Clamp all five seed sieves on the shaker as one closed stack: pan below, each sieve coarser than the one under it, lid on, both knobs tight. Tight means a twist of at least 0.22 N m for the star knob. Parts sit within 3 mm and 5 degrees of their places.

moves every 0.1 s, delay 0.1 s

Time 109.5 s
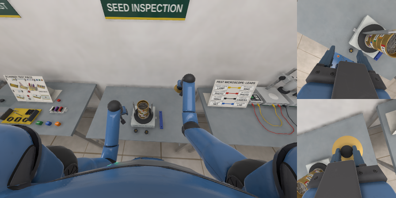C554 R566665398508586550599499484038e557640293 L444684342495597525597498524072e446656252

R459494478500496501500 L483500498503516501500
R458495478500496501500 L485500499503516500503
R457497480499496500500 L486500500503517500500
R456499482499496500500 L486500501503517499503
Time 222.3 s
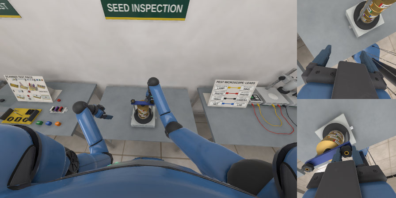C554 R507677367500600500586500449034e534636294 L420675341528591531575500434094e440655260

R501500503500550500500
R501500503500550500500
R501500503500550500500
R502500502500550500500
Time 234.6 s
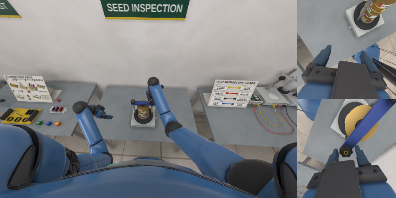C554 R507677368500600499423500564054e534636295 L420675341528591531575500434094e439655259

R500499500501449500500
R500499500500458500500
R500500499500470500460
R500500499500484500460
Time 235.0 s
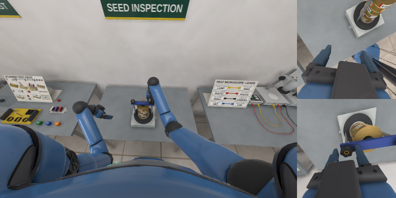C554 R507677368500600500400500499054e534636294 L420675341528591531575500434094e439655259

R500500500500495500460
hold
hold
R500499500500500500460
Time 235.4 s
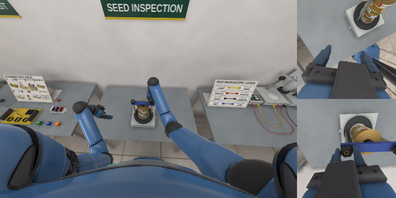C554 R507677367500600500400500490034e534636294 L420675341528591531575500434094e439655259

hold
hold
R500499500500502500500
R500499500500511500500
R500499500500522500500
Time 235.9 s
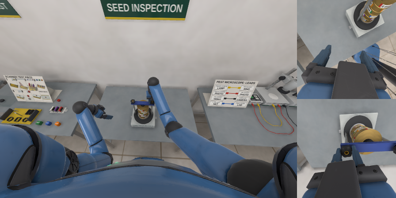C554 R507677367500600500400500497034e534636294 L420675341528591531575500434094e439655259

R500500500500535500500
R500500500500545500500
R500500500500549500500
R499500500500550500500
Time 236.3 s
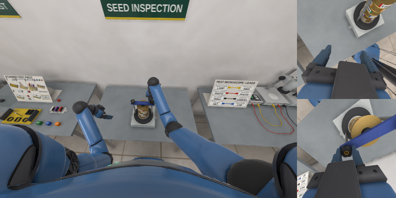C554 R507677368500600500418500557034e534636294 L420675341528591531575500434094e439655259

R499500500500550500500
R499500500500549500500
R499500501500549500500
R499500501500550500500
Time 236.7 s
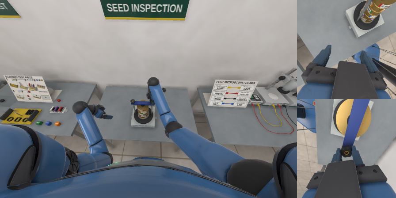C554 R507677367500600500471500596034e534636294 L420675341528591531575500434094e439655259

R498500502500550500500
R498500502500550500500
R498500502500550500500
R498500502500550500500
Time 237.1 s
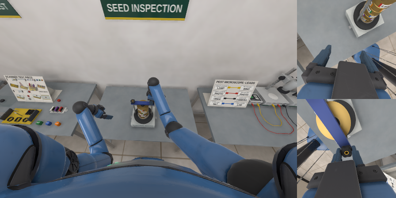C554 R507677368500600500545500589034e534636295 L420675341528591531575500434094e439655260

R499500502500550500500
R499500503500550500500
R499500503500550500500
R499500503500551500500
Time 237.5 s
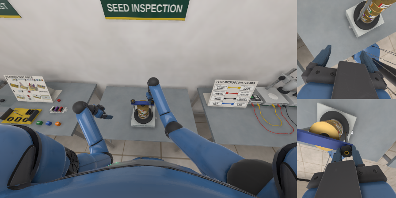C554 R507677367500600500597500524034e534636295 L420675341528591531575500434094e439655260

R500500503500551500500
R500500503500552500500
R500500501500552500500
R499500500501552500500
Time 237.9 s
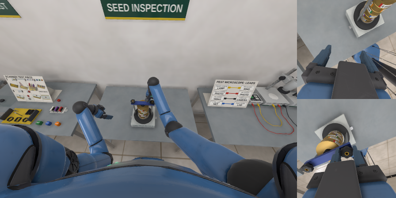C554 R507677368500600499587499451040e534636295 L420675341528591531575500434094e439655259

R499500500501552500500
R499500500500551500500
R498500501500551500500
R498500501500551500500
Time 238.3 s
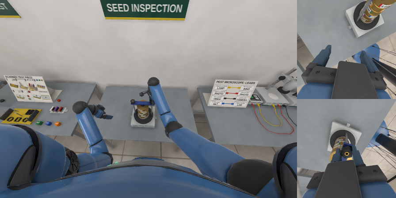C554 R507677368500600500537500407037e534636295 L420675341528591531575500434094e439655259

R498500502500551500500
R499500502500552500500
R499500502500552500500
R500500502500549500500
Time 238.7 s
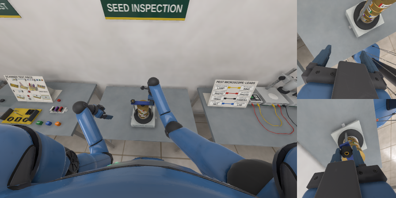C554 R507677368500600500461500408036e534636295 L420675341528591531575500434094e439655260

R500500502500540499500
R501500501500529499500
R501500500500516500500
R501500500
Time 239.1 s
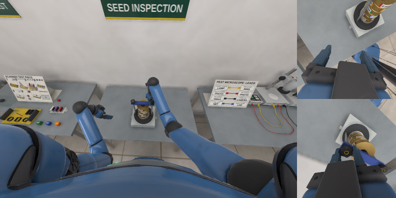C554 R507677368500600500420500440039e534636294 L420675341528591531575499434094e440655259

R501500500500502500500
hold
R501500500500501500519
hold
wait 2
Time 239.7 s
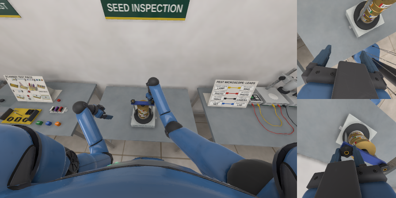C554 R507677368500600500419500441039e534636294 L420675341528591531575499434094e440655259

R500500500500501500500
hold
R499499500
R500496500501500500500
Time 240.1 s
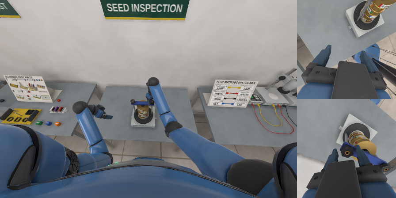C554 R507677368500600500419500442058e534636294 L420675341528591531575500434094e439655259

R500493500502500500505
R500488500503500500500
R501483499504499500513
R505483493505497499500
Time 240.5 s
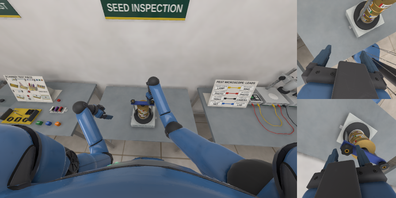C554 R507674368500600503419501442061e534636294 L420675341528591531575499434094e440655259

R509486485507494498508
R513490478508490498500
R516495472508487498506
R518499470508486497500
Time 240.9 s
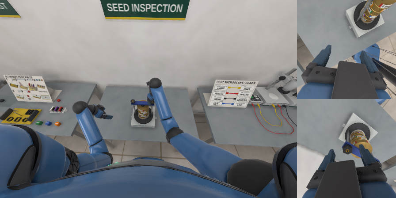C554 R511668362501599513425509435079e536642286 L420675341528591531575499434094e440655259

R518500470507486497500
R518503473504485496500
R518506475501485496504
R519507476500485496500
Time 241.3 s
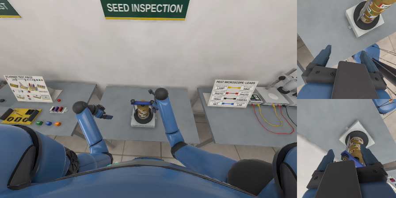C554 R518668349501597524441520421085e542650271 L420675341528591531575500434094e439655259

R520507475501484496500
R521506474501484495500
R521505474501485495504
R519505476501486496500
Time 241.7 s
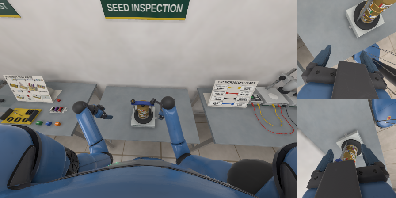C554 R527671338502597525464524410089e548654257 L420675341528591531575499434094e439655259

R516505478500487497500
R513505483500490497500
R510504487501492498500
R507503491500495498500
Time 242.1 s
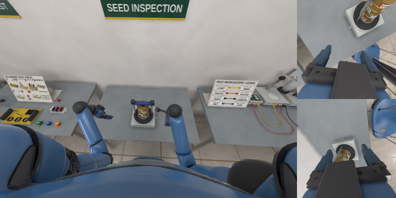C554 R535673329501596527483527405093e552656246 L420675341528591531575500434094e439655259

R504502495500497499500
hold
R501500500
hold
